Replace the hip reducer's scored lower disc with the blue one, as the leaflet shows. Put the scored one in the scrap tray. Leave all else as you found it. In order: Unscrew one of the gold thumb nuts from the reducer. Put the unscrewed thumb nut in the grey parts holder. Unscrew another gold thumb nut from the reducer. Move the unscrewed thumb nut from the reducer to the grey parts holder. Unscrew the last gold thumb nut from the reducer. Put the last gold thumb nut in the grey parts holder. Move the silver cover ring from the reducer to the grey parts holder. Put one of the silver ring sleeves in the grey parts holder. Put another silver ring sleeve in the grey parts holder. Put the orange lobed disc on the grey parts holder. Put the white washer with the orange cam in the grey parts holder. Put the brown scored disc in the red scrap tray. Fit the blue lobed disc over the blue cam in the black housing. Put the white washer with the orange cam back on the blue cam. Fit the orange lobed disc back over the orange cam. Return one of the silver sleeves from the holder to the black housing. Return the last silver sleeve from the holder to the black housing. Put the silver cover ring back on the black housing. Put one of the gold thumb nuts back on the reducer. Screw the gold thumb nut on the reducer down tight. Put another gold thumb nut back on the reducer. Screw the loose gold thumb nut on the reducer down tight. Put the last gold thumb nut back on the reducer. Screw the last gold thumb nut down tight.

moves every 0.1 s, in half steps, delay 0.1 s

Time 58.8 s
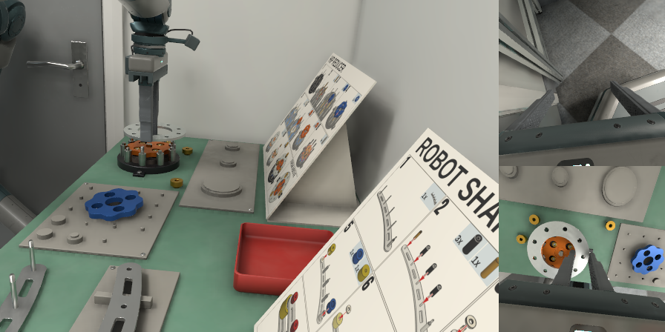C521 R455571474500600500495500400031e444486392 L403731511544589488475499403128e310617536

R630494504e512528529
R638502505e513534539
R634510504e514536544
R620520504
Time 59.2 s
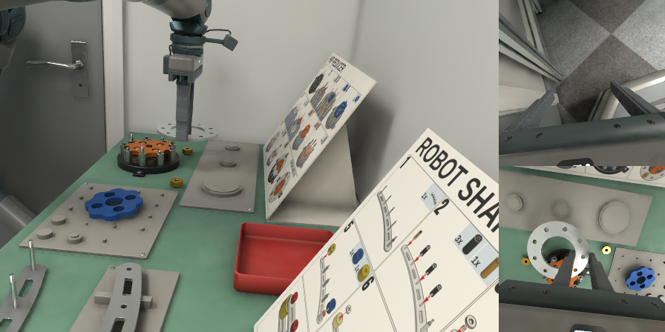C521 R476570475499600500495500400031e446491397 L403731511544589488475499403128e310617536

R597532503
R571546502
R545556502
R522562501
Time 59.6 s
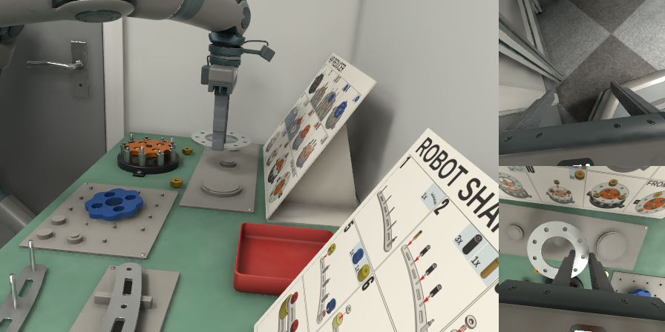C521 R492576475499600500495500400031e448498404 L403731511544589488475499403128e310617536

R508560501
R502556498
R500542500
R498528498
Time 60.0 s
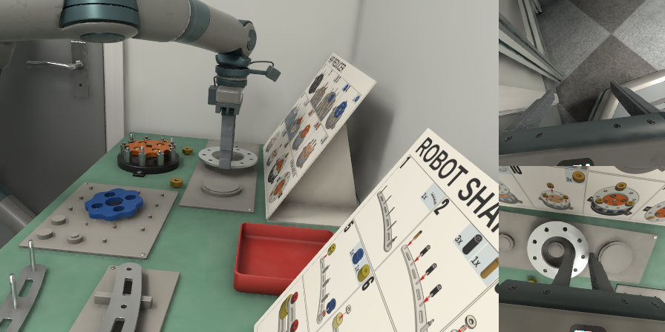C521 R494586475500600500495500400031e449504404 L403731511544589488475499403128e310617536

hold
hold
R498500500500500500511
hold
